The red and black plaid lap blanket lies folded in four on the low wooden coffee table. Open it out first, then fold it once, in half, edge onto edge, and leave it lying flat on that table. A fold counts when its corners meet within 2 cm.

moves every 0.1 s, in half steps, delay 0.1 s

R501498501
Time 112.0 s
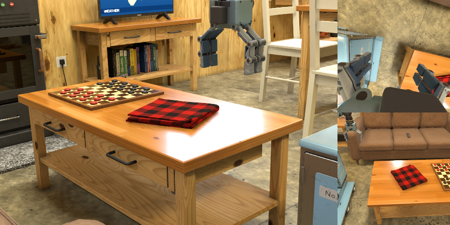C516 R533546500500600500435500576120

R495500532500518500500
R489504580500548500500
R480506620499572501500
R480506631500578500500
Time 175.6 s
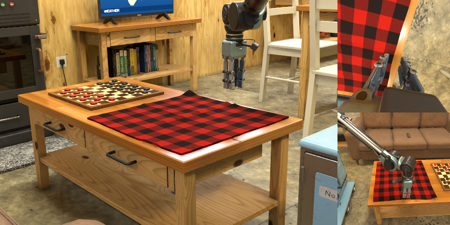C516 R566589657499600501584500554035

R599494398497558500500
R599494398496558499500
R601496400496558499500
R601496400497558500500
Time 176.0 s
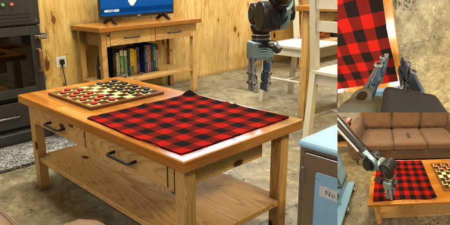C516 R585588637500600501599500517035

R595496408497552500500
R559496440497532500500
hold
R503500497499502499500
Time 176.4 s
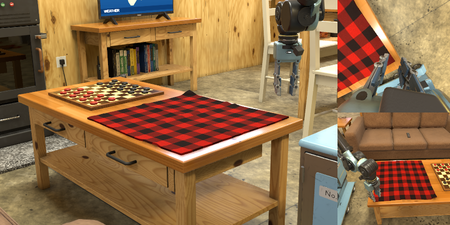C516 R598587625499600501600501493035

R501500501
hold
R499524490499498504500
R496562473500492511500
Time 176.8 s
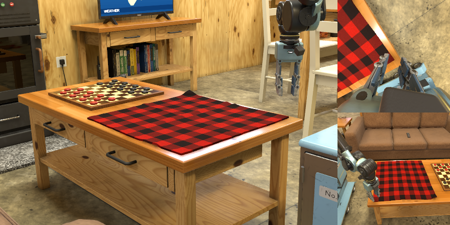C516 R598588624499600500600501493035

R496586470501490513500
R499586479
R499566490
R500542497499500501488
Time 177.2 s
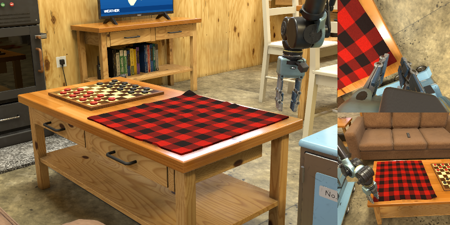C516 R597603620493600501600507497035

R497518500
R493508501499500501481
R487508501
R484508501500500500493
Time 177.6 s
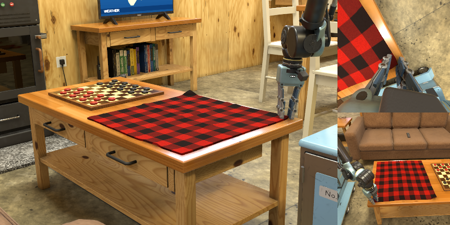C516 R596606619492600500600508497011

R483510503500500500494
R484508501
R487508501
hold
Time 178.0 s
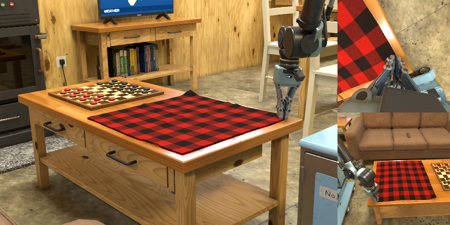C516 R594606619493600500600507497003

hold
hold
R476476478500486492500
R453442457500474486500
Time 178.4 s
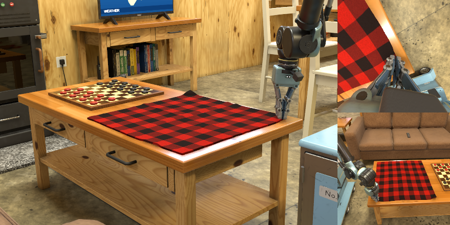C516 R592605618494600500600506500003

R437418441502466487500
R444414443500466494500
R444412443499466499500
R443410444500466500500
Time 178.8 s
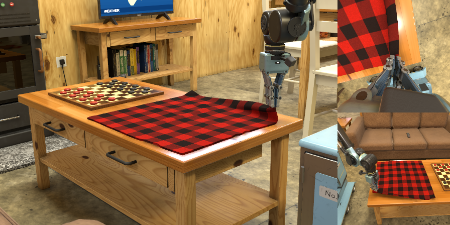C516 R579586605500600500597500526003

R441412445500466500500
R439414445500464500500
R434416447499464501500
R430418448499466501500
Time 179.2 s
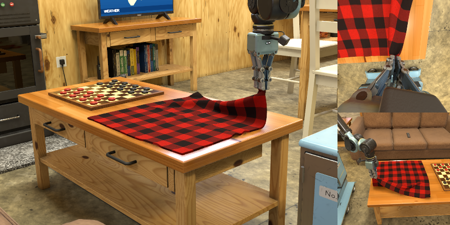C516 R566569594500600500588500548003

R424426448499466501500
R419432448501464501500
R413442448501464501500
R407452448499466501500
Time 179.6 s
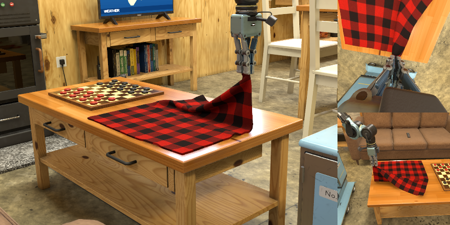C516 R552558585500600501575499566003

R402464448499466501500
R398476446499466501500
R398490443499466501500
R399506442499466501500
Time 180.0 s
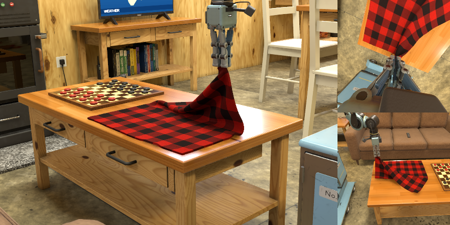C516 R530553572501600500556499583003

R408526439500464503500
R419546437500464503500
R437564433499466501500
R453578431499466501500
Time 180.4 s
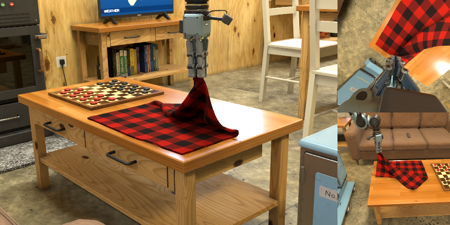C516 R515563559501600501534499594003

R469586433499466501500
R478590437499466501500
R488588442499468501500
R492578449499472501500
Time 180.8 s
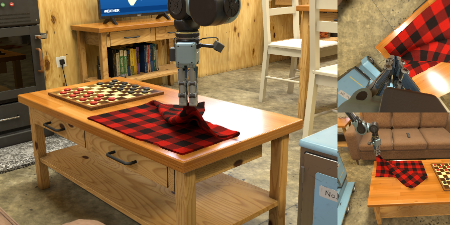C516 R511579547500600501515499599003

R498548469497482500500
R499518487
hold
hold
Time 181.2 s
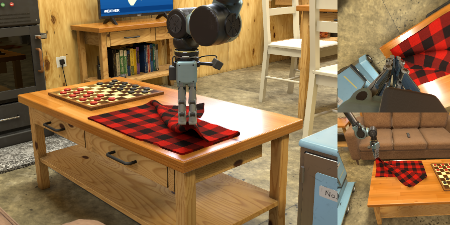C516 R511585543500600500507500600003

hold
hold
R497522503
R491548506
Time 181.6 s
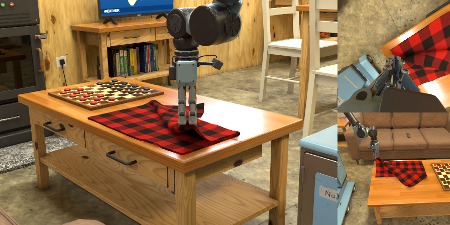C516 R511587543500600500507500600003

R489562508
R490560507
R490558507
R489556505
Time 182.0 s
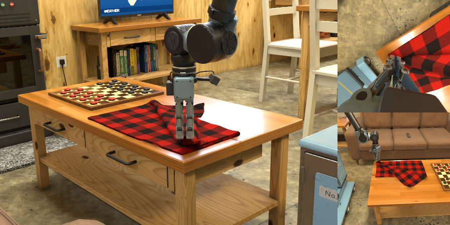C516 R508601545500600500507500600003

R493536504
R499514501
hold
hold
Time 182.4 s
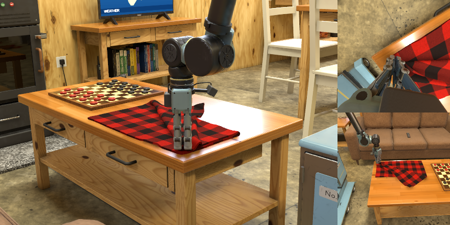C516 R507604545500600500507500600003

hold
R501496501500500500515
R501492501500500500533
R501490501
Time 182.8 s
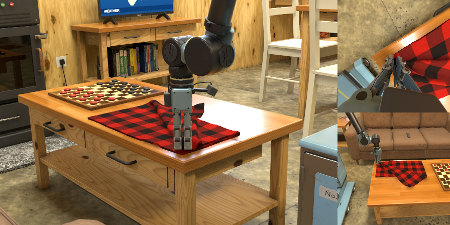C516 R507603545500600500507500600028

R500484500
R500450494
R500416494500502500500
R508418528501510501500
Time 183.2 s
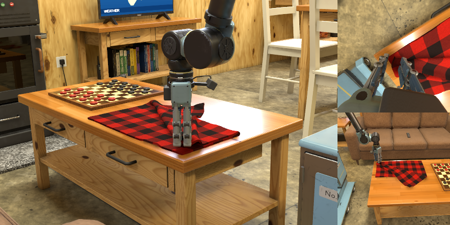C516 R507592544500600500508500600036

R513446574501518501500
R519472615500526500500
R521484630500528500500
R522488638500530500500
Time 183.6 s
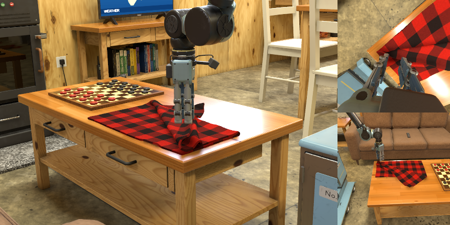C516 R510586566500600499525501597036

R522488638501530501500
R523490639501530501500
R523490639503530500500
R523492639501532499500
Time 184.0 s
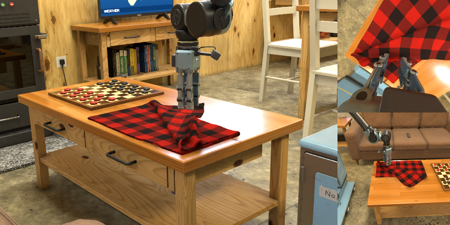C516 R514584590500600499542501591036

R522496638501532499500
R523502639503532500500
R520506639503530500500
R522510640501532501500
